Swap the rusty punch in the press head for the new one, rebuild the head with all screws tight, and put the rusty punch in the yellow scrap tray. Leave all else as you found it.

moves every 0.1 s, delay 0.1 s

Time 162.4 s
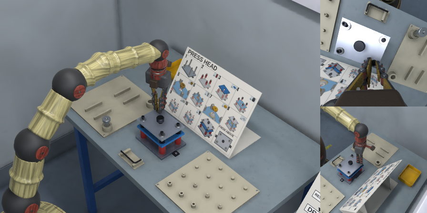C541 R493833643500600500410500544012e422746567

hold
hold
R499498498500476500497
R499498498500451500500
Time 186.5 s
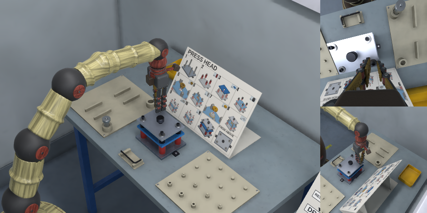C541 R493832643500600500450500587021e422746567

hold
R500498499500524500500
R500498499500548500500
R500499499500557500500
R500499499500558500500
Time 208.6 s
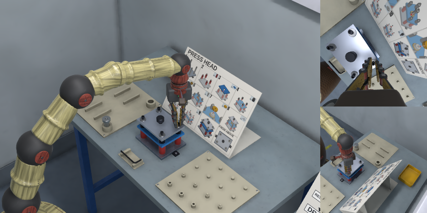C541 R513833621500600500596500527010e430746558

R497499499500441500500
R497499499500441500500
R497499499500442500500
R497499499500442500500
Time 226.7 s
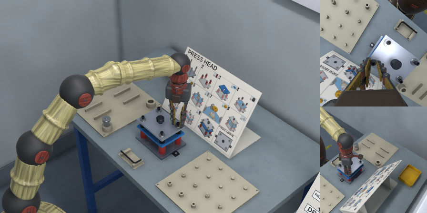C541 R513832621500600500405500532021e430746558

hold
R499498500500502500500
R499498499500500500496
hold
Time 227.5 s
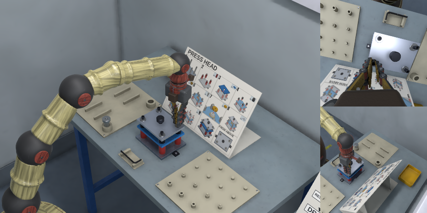C541 R513832621500600500412500547009e429746558

R499499499500442500500
R499499499500442500500
R499499499500442500500
R499499499500442500500
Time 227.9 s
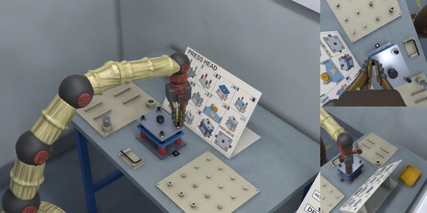C541 R513832620500600500407501463009e429746557

R499499499500442500500
R499499499500442500500
R499499499499442500500
R499499499499442500500
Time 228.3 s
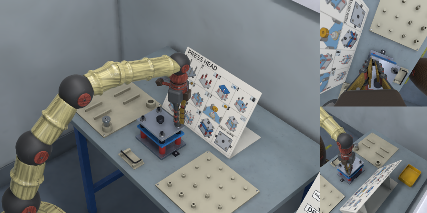C541 R513832620500600501468501405009e429746557

R499499499500442501500
R499499499500442501500
R499499499500442500500
R498499500500442500500
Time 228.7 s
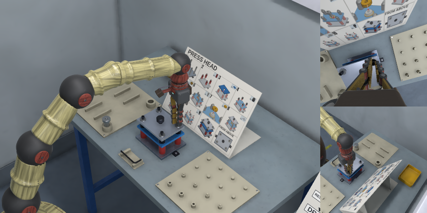C541 R513832620500600500552500415009e430746558

R498499500500442500500
R498499500500442500500
R498499500500442500500
R498499499500442500500
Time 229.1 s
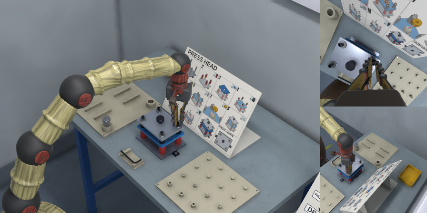C541 R513832620500600500599500485009e430746558

R498499499500442500500
R498499499500442500500
R498499499500442500500
R498499499500442500500
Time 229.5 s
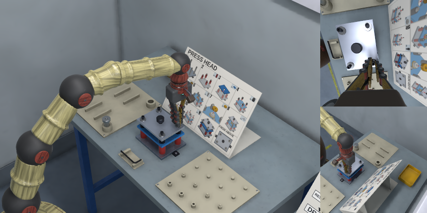C541 R513832621500600500575500566009e430746558

R498499499500442500500
R498499499500442500500
R498499499500446500512
R498499499500466500500
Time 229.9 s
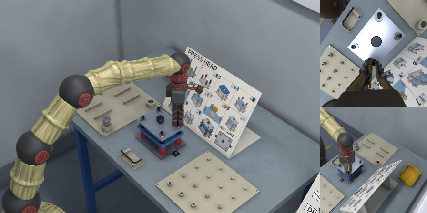C541 R513832621500600500498500600009e430746558

R498499499500486500500
hold
hold
hold
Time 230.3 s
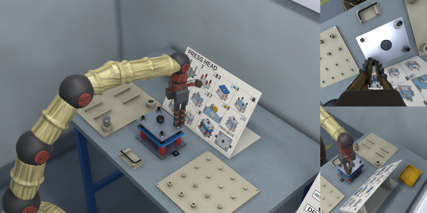C541 R513832621500600500466500594011e429746558

hold
hold
hold
R500498499500524500500
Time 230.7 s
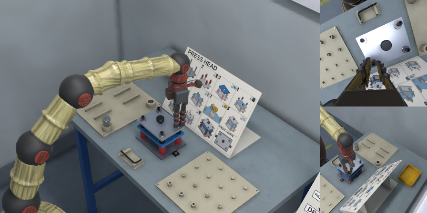C541 R513832621500600500467500594021e429746558

R500498499500548500500
R499498500500558500500
R499498500499558500500
R499498499499558500500
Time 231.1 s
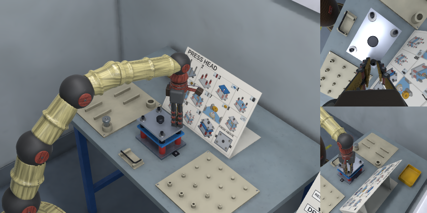C541 R513832621500600500534500594021e430746558

R499499499500558500500
R499498499500558499500
R499498499500558499500
R499498499500558500500
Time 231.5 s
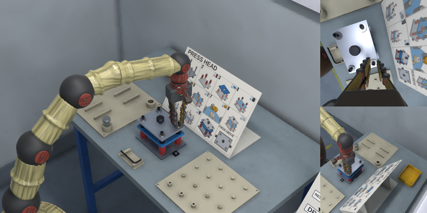C541 R513832620500600500594500535021e430746558

R499499499500558500500
R499499499500558500500
R499498499500558500500
R499498499500559500500
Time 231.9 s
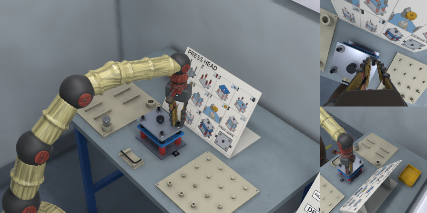C541 R513832620500600500587500451021e430746558

R499498499500559500500
R498498499500558500500
R498498499500558500500
R498498500500558500500
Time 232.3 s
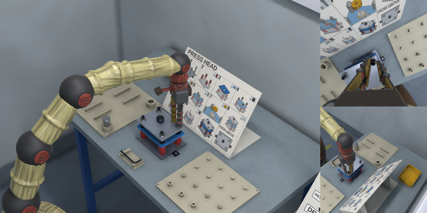C541 R513832620500600500518500402021e430746558

R499499500500558500500
R499499500500558500500
R498498499500558500500
R498498499500558500500
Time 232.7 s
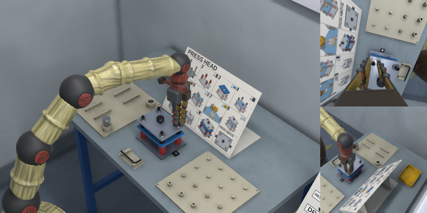C541 R513832620500600500436500423021e430746558

R499498500500558500500
R499499500499558500500
R499498500499558500487
R499498500500558499500
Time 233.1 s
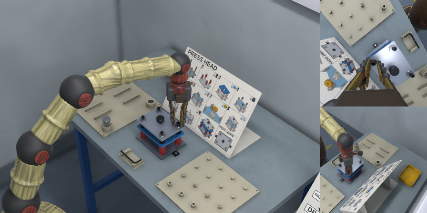C541 R513832620499600500400499500021e430746558

R499498499500554499500
R498498499500534500500
R499498500500512500500
hold
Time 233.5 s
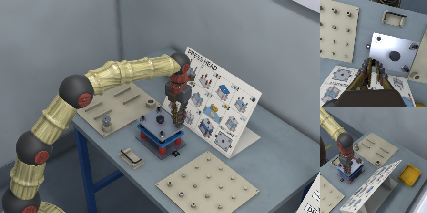C541 R513832620500600500419500559011e430746558

hold
R499499499500500500496
R499499499500500500504
hold
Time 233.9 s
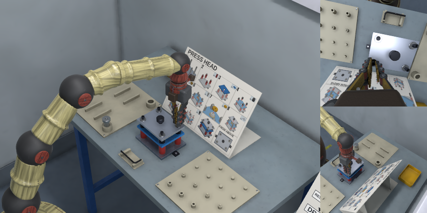C541 R513832620500600500419500559010e430746558

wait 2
R499499499500476500500
R499499499500451500500
R499498499500442500500
R499498499500442500500
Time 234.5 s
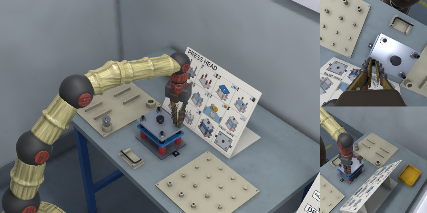C541 R513832620500600500404500527010e430746558

R499498499501442500500
R499498499501442500500
R499498499500442500500
R499498499500442500500
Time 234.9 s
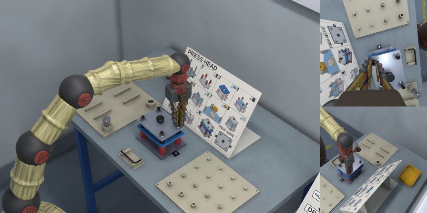C541 R513832620500600501417501444010e429745557

R499498499500442500500
R499498499500442500500
R499498500500442500500
R499498500500442500500
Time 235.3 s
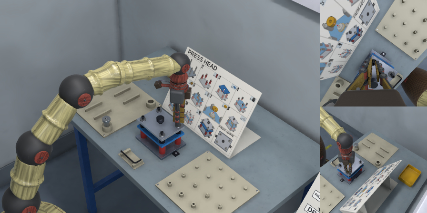C541 R513832620500600500490501401010e429746557

R499498500500442500500
R499498500500442500500
R499498500500442500500
R499498499500442500500
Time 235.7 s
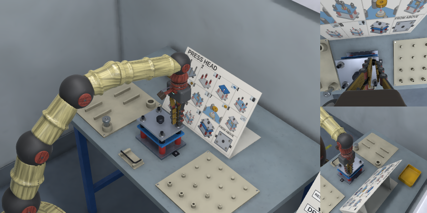C541 R513832620500600500570500428010e430746558

R499498499500442500500
R498498500500442500500
R498498500500441500500
R498498499500441500500
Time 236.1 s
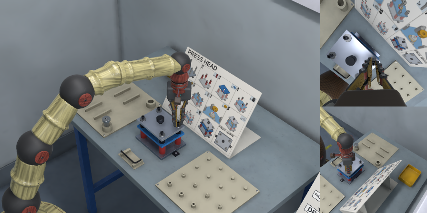C541 R513832620500600500600500507010e430746558

R498497499500442500500
R498497499500442500500
R498498499500442500500
R498498499500442500500
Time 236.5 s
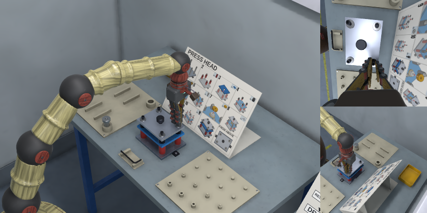C541 R513831621500600500558500582010e430746558

R498498499500442500500
R498498499500446500500
R499498499500466500500
hold
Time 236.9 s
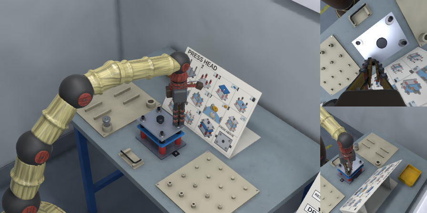C541 R513831621500600500477500597010e429746558

hold
R499499500500500500500
hold
hold
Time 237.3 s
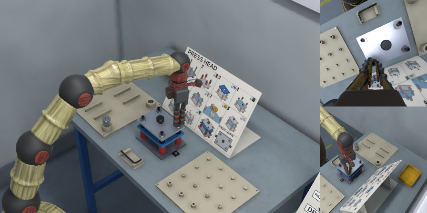C541 R513831621500600500467500594010e429746558

R499499499
R499500499500500500515
hold
hold
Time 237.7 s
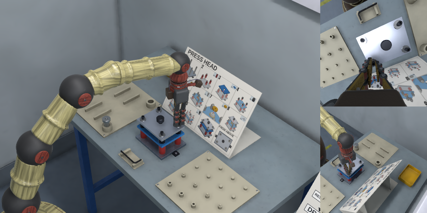C541 R513832621500600500467500594010e430746558

hold
hold
hold
hold
